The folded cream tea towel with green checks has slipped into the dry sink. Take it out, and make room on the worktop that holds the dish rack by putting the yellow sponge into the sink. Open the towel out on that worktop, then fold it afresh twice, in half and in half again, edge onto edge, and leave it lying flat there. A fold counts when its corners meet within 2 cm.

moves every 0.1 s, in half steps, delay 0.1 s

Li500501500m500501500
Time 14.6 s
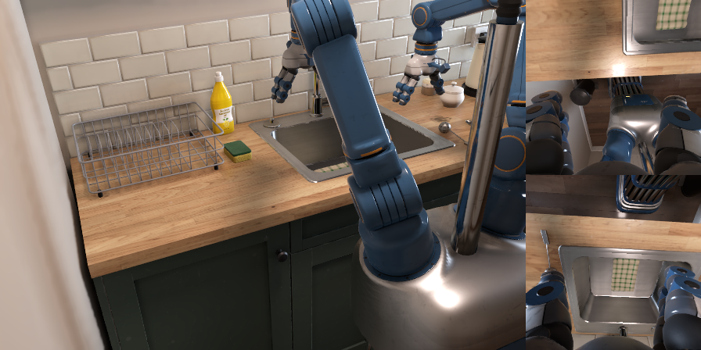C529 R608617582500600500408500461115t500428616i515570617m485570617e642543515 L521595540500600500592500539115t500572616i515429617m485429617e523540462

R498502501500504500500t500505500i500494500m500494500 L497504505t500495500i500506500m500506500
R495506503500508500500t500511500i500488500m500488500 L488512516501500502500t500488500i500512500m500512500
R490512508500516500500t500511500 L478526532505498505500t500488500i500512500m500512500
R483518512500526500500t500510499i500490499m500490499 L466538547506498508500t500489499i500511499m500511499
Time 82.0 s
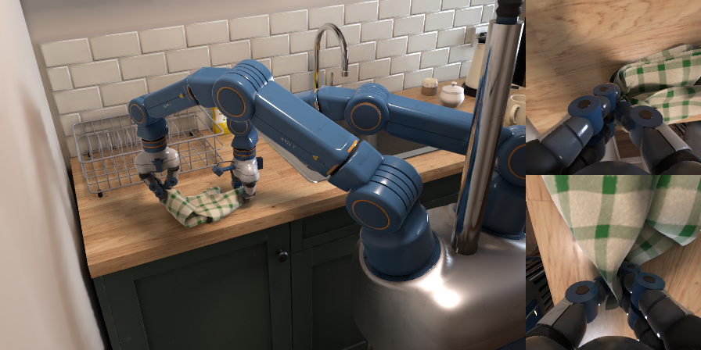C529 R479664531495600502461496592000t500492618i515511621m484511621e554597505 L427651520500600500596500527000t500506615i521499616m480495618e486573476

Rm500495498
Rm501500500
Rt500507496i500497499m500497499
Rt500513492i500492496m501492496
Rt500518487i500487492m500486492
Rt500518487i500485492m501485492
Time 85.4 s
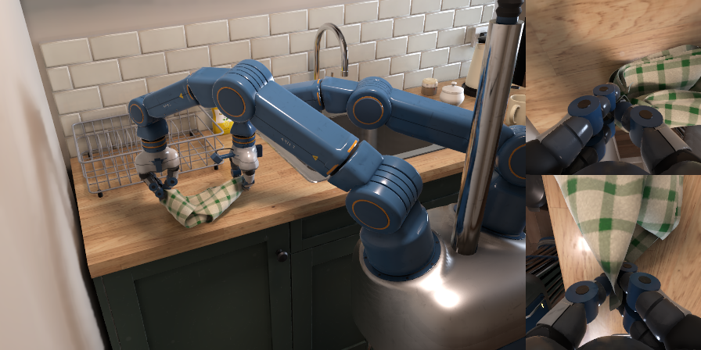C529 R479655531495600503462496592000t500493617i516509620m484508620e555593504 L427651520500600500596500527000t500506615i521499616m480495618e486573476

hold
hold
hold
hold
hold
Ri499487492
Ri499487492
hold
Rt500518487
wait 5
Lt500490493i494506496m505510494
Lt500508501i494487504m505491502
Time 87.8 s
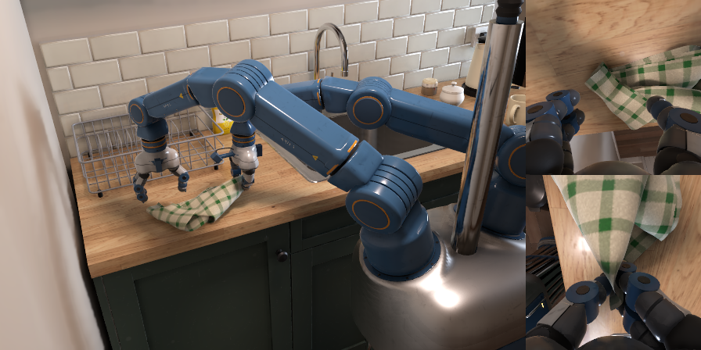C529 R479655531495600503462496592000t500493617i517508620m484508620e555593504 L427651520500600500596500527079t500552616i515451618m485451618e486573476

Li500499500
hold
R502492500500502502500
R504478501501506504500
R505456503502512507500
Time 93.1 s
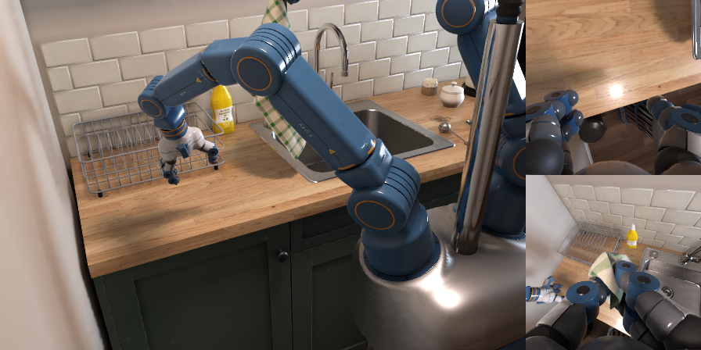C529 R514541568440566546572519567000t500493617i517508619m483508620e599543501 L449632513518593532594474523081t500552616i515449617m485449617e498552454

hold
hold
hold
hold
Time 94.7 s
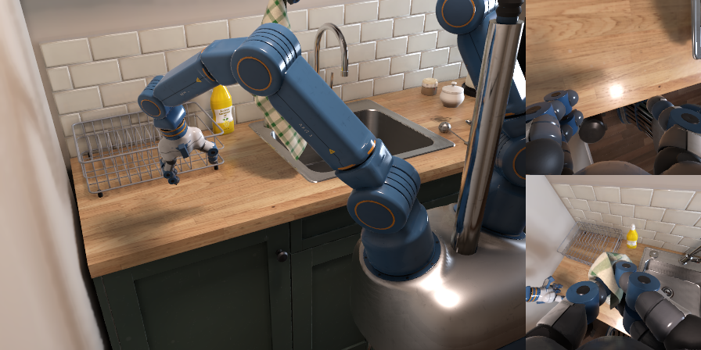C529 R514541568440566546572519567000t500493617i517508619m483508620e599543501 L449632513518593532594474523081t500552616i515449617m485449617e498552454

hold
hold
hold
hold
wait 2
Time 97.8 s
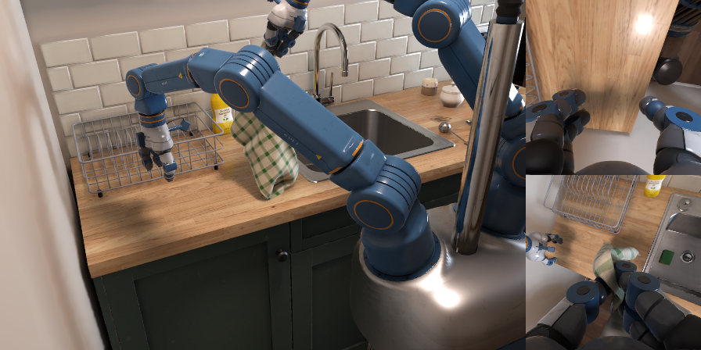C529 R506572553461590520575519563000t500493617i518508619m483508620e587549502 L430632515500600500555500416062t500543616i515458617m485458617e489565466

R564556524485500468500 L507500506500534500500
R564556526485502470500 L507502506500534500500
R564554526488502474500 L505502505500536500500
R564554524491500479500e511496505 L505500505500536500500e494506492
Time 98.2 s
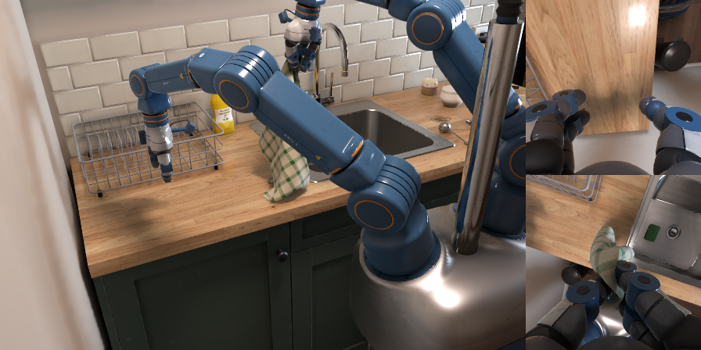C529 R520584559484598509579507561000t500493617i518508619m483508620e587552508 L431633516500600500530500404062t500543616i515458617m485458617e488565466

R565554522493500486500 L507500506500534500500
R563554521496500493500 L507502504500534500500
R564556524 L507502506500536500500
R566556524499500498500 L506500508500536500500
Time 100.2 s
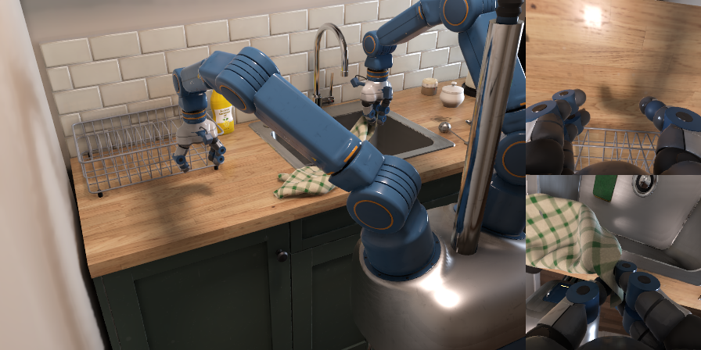C529 R575633580500600500579500561000t500493617i518508619m483508620e608546517 L453641538500600500412500453062t500543616i515458617m485458617e489567472

L520506517500514500500
L510502509
hold
hold
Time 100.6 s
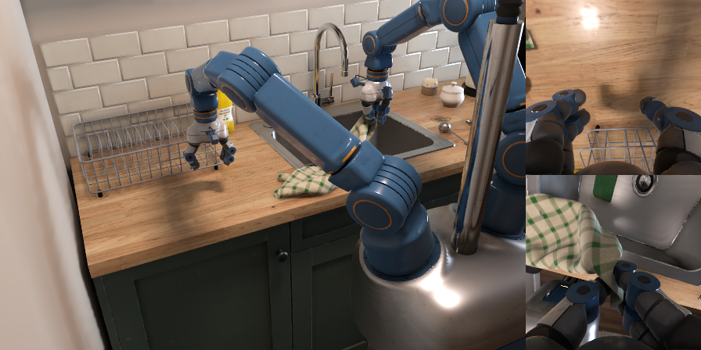C529 R575633580500600500579500561000t500493617i518508619m483508620e608546517 L457642541500600500408500461062t500543616i515458617m485458617e489567474

hold
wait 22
L506500501500496500500
L514502503500488500500
L525504508500480500500
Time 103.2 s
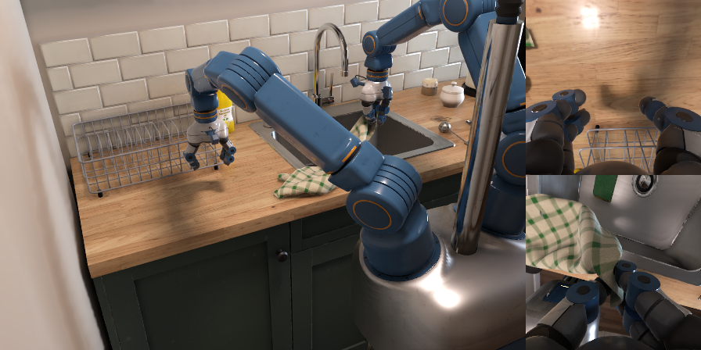C529 R575633580500600500579500561000t500493617i518508619m483508620e608546517 L458642542500600500409500459062t500543616i515458617m485458617e490567474

L532504512500472500500
L538504513500468500500
L538506513500466500500
L538506513500466500500
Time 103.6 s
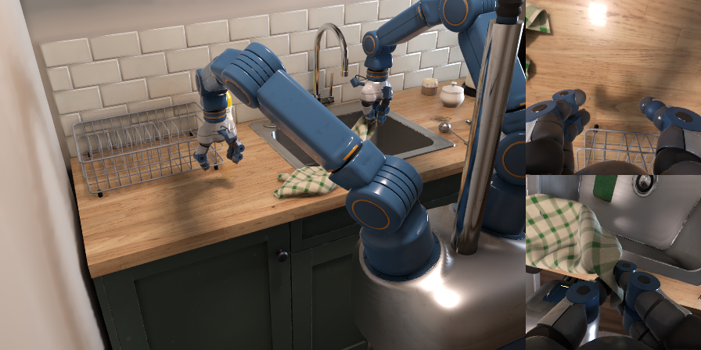C529 R575633580500600500579500561000t500493617i518508619m483508620e608546517 L465643544500600500420500440062t500543616i515458617m485458617e493565476

L540506514500468500500
L540508514500468500500
L540506514500466500500
L538506513500466500500
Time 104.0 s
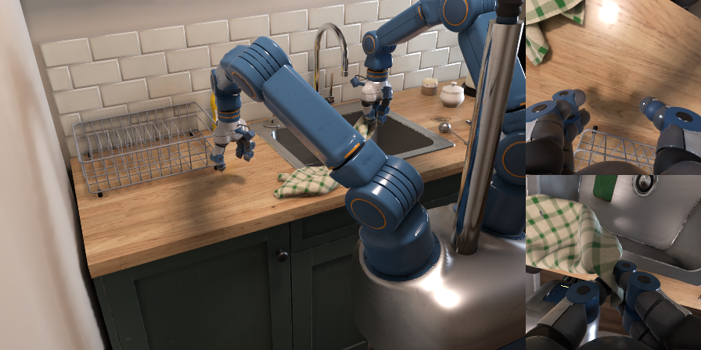C529 R575633580500600500579500561000t500493617i518508619m483508620e608546517 L474645548500600500438500421062t500543616i515458617m485458617e496563479

L538506513500466500500
L540506514500466500500
L540506514500466500500
L540508514500466500500
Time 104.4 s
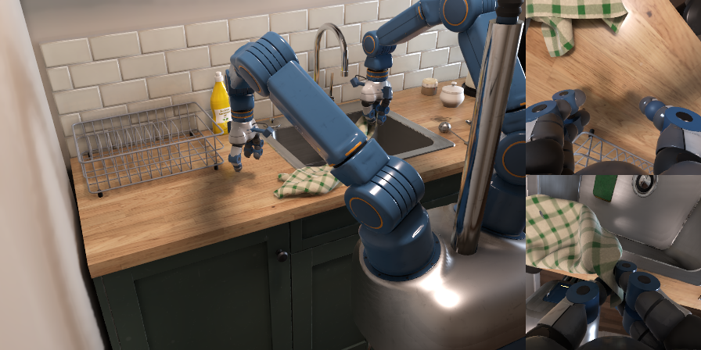C529 R575633580500600500579500561000t500493617i518508619m483508620e608546517 L483647551500600500462500408062t500543616i515458617m485458617e499562482

L538506513502466500500
L538506513502466500500
L540506514500466500500e509500513
L540506514500468498500e511502515
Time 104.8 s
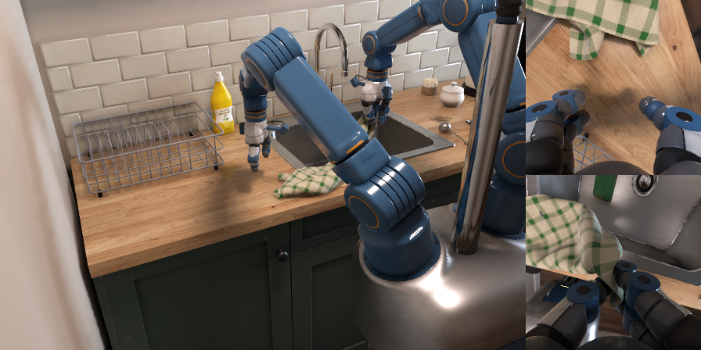C529 R575633580500600500579500561000t500493617i518508619m483508620e608546517 L491648554499600500488500401062t500543616i515458617m485458617e503561485

L538506513500468498500e517498514
L538506513500468500500e517498516
L534506512500470500500
L525504508500478500500
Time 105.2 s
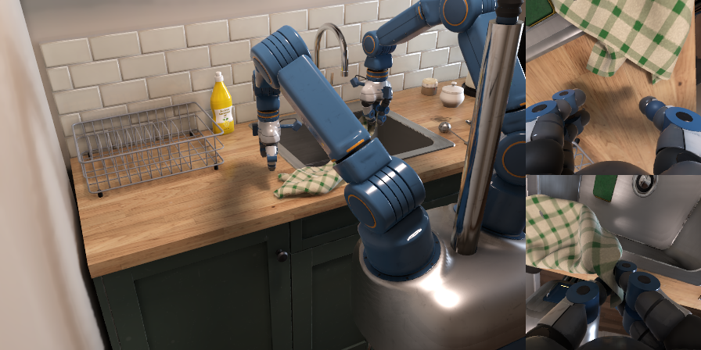C529 R575633580500600500579500561000t500493617i518508619m483508620e608546517 L500650557500600500513500401062t500543616i515458617m485458617e506561489

L517502504500486500500
L510500502500492500500
hold
hold
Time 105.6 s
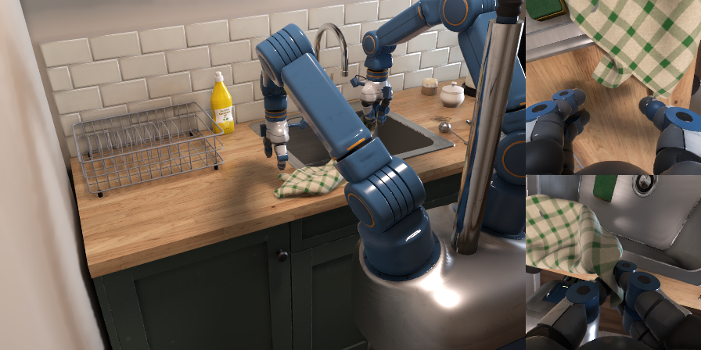C529 R575633580500600500579500561000t500493617i518508619m483508620e608546517 L503651558500600500523500403062t500543616i515458617m485458617e507561490

hold
hold
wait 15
L502504499500510500500
L504510499502520500500
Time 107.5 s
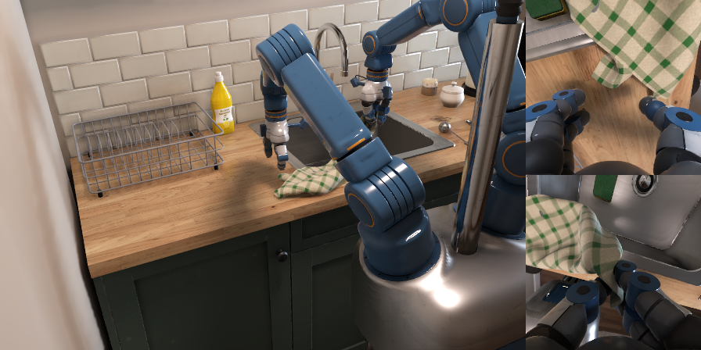C529 R575633580500600500579500561000t500493617i518508619m483508620e608546517 L503651558500600500519500402062t500543616i515458617m485458617e507561490

L507514498502528500500
L509514496500534500500
L511514498500536500500
L511516498502536500500
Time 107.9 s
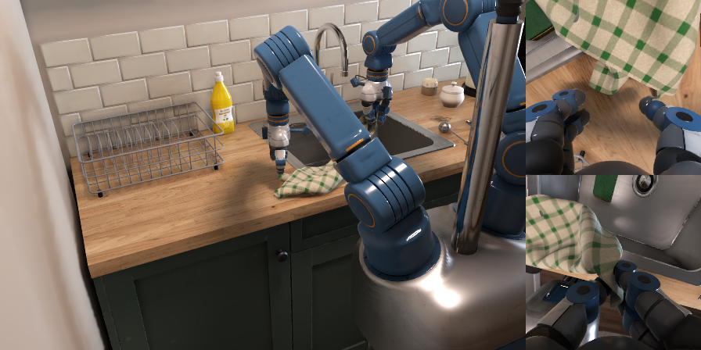C529 R575633580500600500579500561000t500493617i518508619m483508620e608546517 L505654558500600500495500400062t500543616i515458617m485458617e506562490

L511516497502536499500
L509516496500534500500
L507520498500524500500
L508522500500512500500
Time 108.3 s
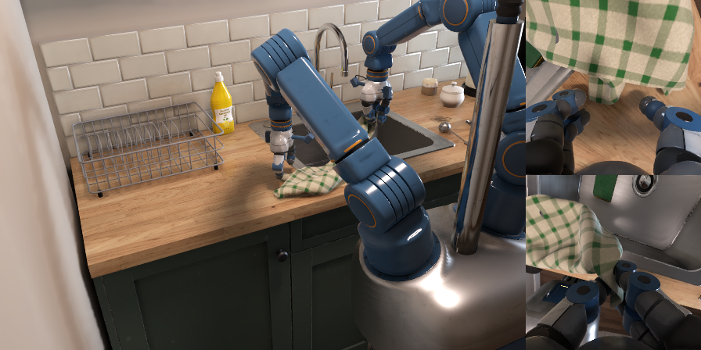C529 R575633580500600500579500561000t500493617i518508619m483508620e608546517 L507658557501600501471501404062t500543616i515458617m485458617e505564491

L506524499500506500500
L504524499
L502522499
L502516499
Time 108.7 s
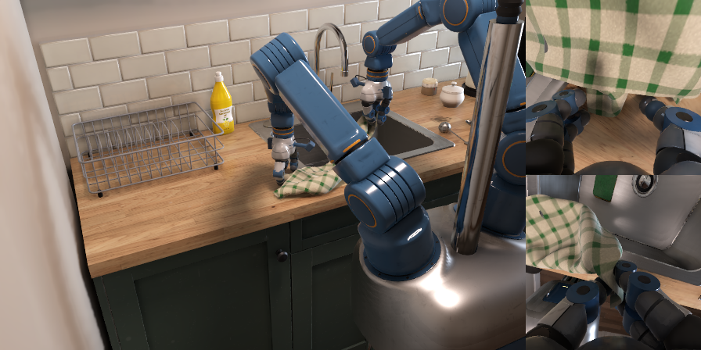C529 R575633580500600500579500561000t500493617i518508619m483508620e608546517 L508664557501600501468501405062t500543616i515458617m485458617e504566493

L502508499
hold
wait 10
Lt500495500i500505500m500505500
hold
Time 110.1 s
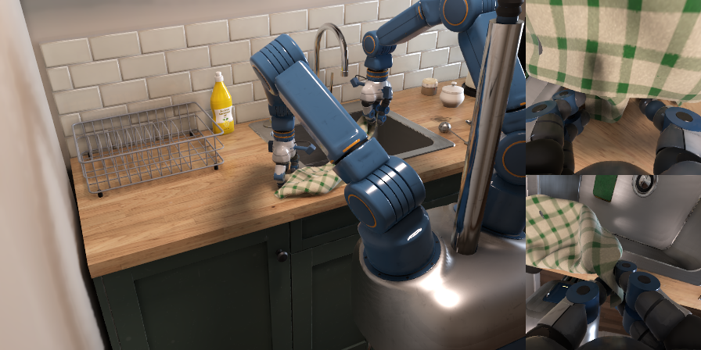C529 R575633580500600500579500561000t500493617i518508619m483508620e608546517 L508665557501600501468501405061t500542616i515459617m485459617e504566493

L500498500t500495500i500505500
Lt500495500i500505500m500505500
Lt500495500i500505500m500505500
Lt500495500i500505500m500505500
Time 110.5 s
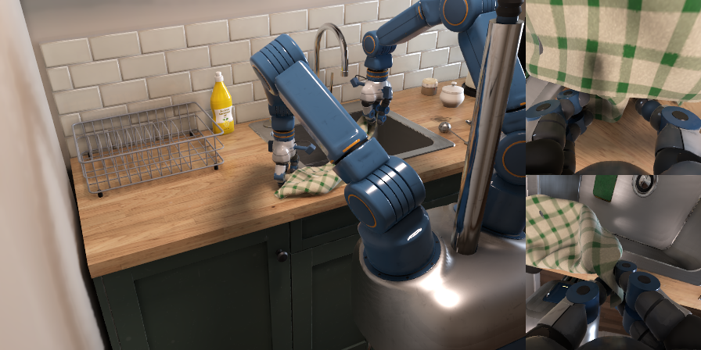C529 R575633580500600500579500561000t500493617i518508619m483508620e608546517 L508665557501600501468501405050t500536616i515464618m485464617e504566493

Lt500495500i500505500m500505500
Lt500495500i500505500m500505500
Lt500495500i500505500m500505500
Lt500495500i500505500m500505500
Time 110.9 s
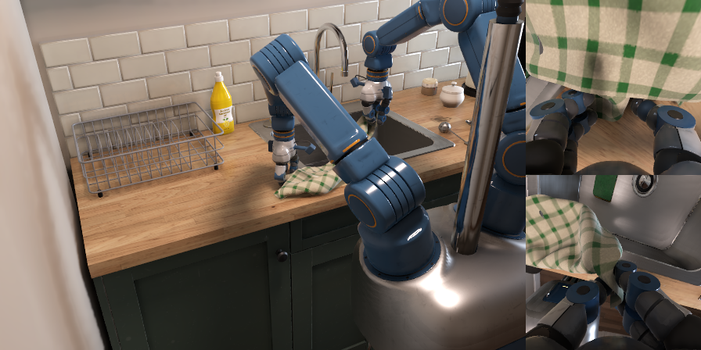C529 R575633580500600500579500561000t500493617i518508619m483508620e608546517 L508665557501600501468501405041t500532616i515469618m485469617e504566493

Lt500495500i500505500m500505500
Lt500495500i500506500m500505500
Lt500495500i500506500m500505500
Lt500495500i500506500m500505500
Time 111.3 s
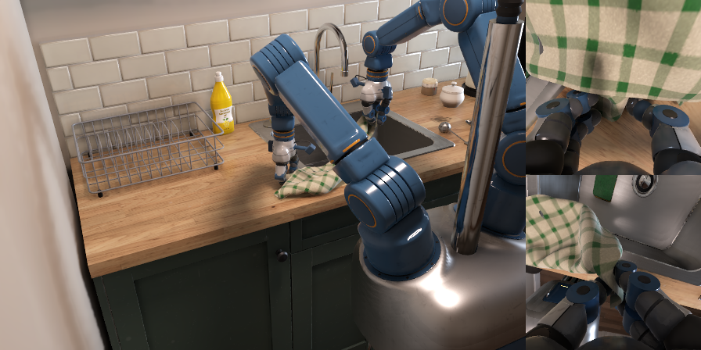C529 R575633580500600500579500561000t500493617i518508619m483508620e608546517 L508665557501600501468501405030t500526616i515474618m485474617e504566493

Lt500495500i500506500m500505500
Lt500495500i500506500m500505500
Lt500495500i500506500m500505500
Lt500495500i500506500m500506500
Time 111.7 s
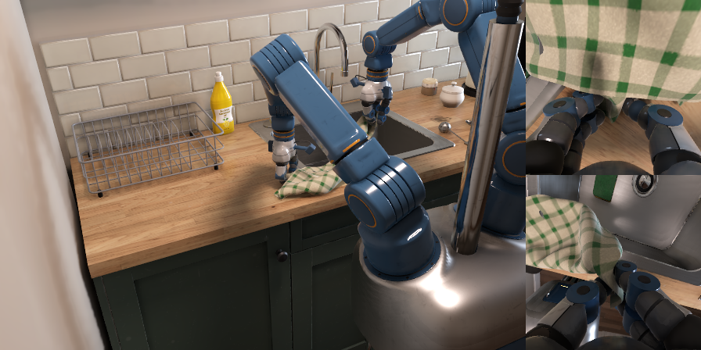C529 R575633580500600500579500561000t500493617i518508619m483508620e608546517 L508665557501600501468501405018t500521616i515481618m485479618e504566493

Lt500495500i500506500m500506500
Lt500495500i500508502m500506500
Lt500494500i500508502m500507502
Lt500494500i500509500m500507502
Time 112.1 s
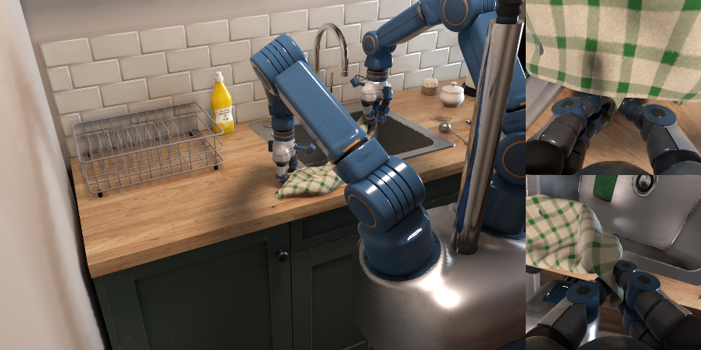C529 R575633580500600500579500561000t500493617i518508619m483508620e608546517 L508665558501600501468501405007t500515616i515487621m485485619e504566493

Lt500494499m500508500
Lt500494500i500506498m500507499
Lt500494499m500506498
Lt500494499
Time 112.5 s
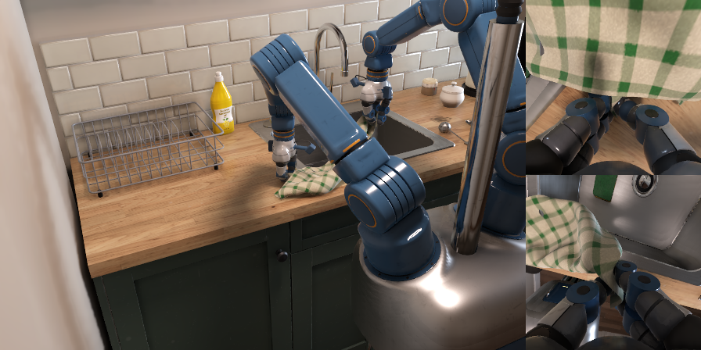C529 R575633580500600500579500561000t500493617i518508619m483508620e608546517 L508665558501600501468501405000t500511617i515491620m485490620e504566493

Lt500499498i500504498
Li499500500
Li500501500
Lt500494497i500502499m500501499
